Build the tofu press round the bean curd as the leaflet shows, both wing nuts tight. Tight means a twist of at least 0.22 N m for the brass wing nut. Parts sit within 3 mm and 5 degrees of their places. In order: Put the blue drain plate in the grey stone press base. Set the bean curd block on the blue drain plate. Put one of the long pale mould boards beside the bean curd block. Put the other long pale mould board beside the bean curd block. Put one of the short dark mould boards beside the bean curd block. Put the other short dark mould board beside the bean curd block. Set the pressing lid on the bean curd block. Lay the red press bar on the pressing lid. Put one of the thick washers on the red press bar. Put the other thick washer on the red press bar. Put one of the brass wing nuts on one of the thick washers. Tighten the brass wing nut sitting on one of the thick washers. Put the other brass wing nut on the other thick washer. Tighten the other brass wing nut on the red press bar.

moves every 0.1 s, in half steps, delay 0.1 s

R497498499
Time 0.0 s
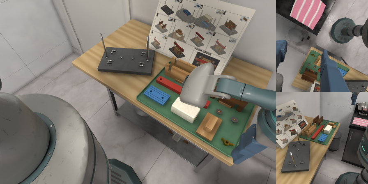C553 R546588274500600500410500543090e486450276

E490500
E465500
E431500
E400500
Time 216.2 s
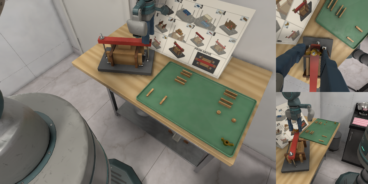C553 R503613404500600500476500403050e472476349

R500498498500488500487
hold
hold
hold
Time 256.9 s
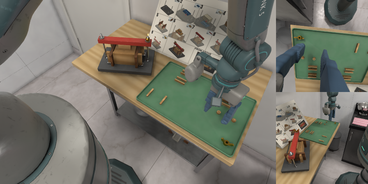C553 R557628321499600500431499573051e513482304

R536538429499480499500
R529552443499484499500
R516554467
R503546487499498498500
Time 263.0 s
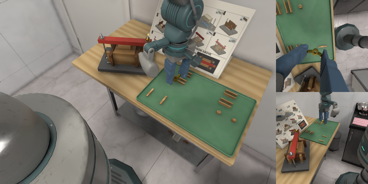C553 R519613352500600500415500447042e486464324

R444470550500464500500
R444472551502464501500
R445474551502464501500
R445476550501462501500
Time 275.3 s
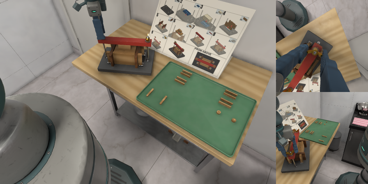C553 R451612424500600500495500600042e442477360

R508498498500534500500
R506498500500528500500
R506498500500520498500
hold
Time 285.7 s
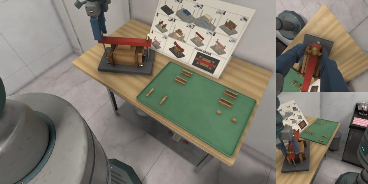C553 R452612424500600500517500599050e443477360

R494498503500462500500
R488498503502436500500
R482498499502412500500
R479496492500400500500
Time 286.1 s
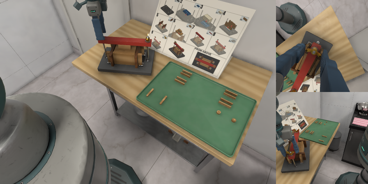C553 R451612425500600500481500598050e441477360

R481496488500396500500
R486498484500396500500
R488498480500398500500
R489496478498398501500
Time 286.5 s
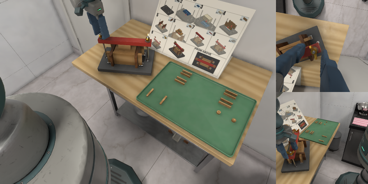C553 R447612422500600500418500557050e439475359

R494496478498396501500
R498498475500396500500
R503498475500396500500
R506496476500396500500
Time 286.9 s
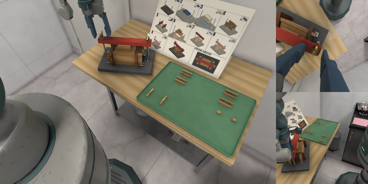C553 R445612418500600500401500483050e439473358

R510496478499398502500
R515498479499398502500
R518498483500398500500
R516498488500408500500
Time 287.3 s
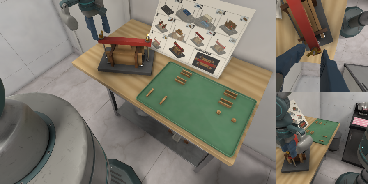C553 R448612414499600500441500419050e441472356

R515496494500426500500
R510496498499454498500
R506498499500482498487
hold
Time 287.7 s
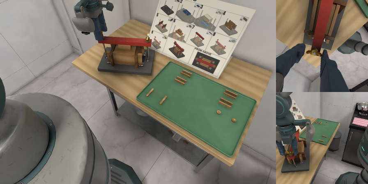C553 R450612413500600500484500401050e442472356

hold
hold
hold
hold
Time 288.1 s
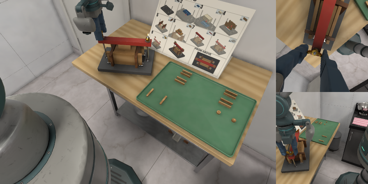C553 R450612413500600499484500401042e442472356

R498496498502516500493
R494496499502534500504
R492496502500550500500
R490496503501562502500
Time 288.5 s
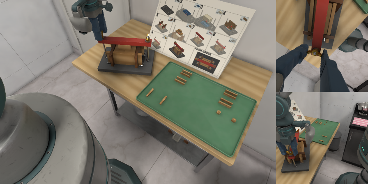C553 R449612414501600499462499407042e441472356

R490496506503568501500
R491496508503570501500
R492496509501568502500
R493496510501568501500
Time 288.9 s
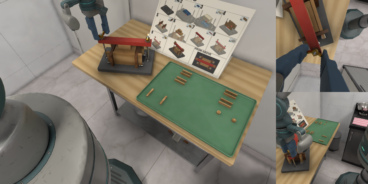C553 R447612415500600499421500438042e440473357

R494496511503568500500
R497496512502568501500
R499496513502568501500
R501496513502570501500
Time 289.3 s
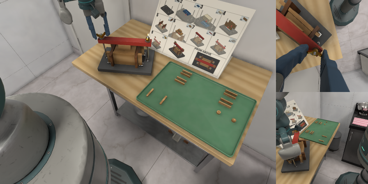C553 R446612418500600499401500485042e439474358

R502496512502570500500
R504496512502568500500
R505496511502568500500
R507496513502568500500
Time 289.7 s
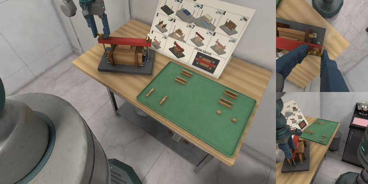C553 R446612421499600499407500537042e440475359

R509496512502568499500
R510496510502568499500
R512496509502568499500
R514496509501568499500
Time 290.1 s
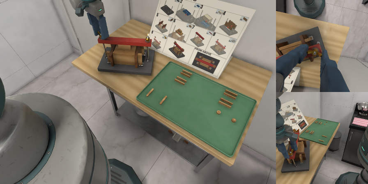C553 R448612423499600500437500578042e441476360

R515496507501568498500
R516496505500568500500
R516496503500568500500
R516496501501566498500
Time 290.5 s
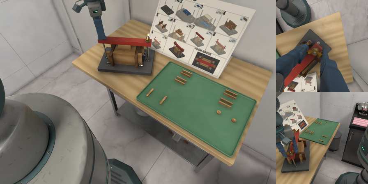C553 R450612424499600500484500599042e442477360

R514496498500556498500
R510496498500542498500
R508496497500522500500
hold
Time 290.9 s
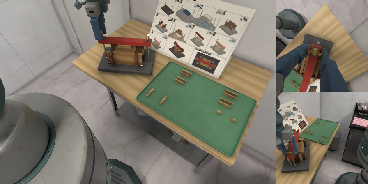C553 R452612424499600500516500599042e443477360

hold
R504496499500500498515
R504496499500500498508
R502496500500498500500
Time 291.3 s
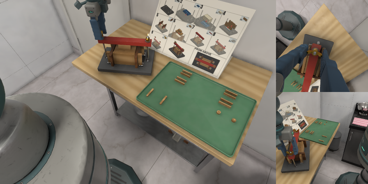C553 R452612424500600500517500598043e443477360

R502496498
R499498496500494500500
R496498499502476500500
R490498502500452500500
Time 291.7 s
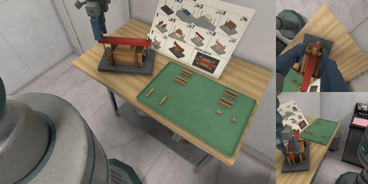C553 R452612424500600500509500600050e443477360

R486498499500426500500
R480498496500406500500
R479496490500398500500
R482496485500396500500
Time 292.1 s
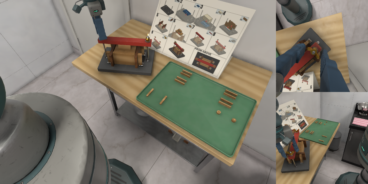C553 R448612424500600500447500585050e440477360

R485496482499396502500
R489496479499396501500
R492498479501398502500
R496498478501398502500
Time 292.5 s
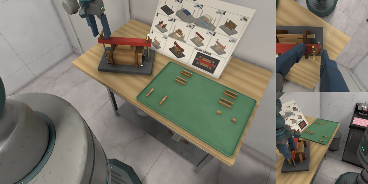C553 R445612420500600500403500524050e439475359

R500498475500396500500
R505498476500396500500
R508498477500398500500
R512496479500398500500
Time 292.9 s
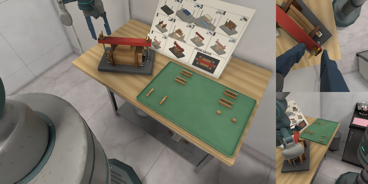C553 R446613416500600500414500449050e440473357

R516496481500396500500
R517498483499400499500
R517498490499416498500
R514496497500438500500
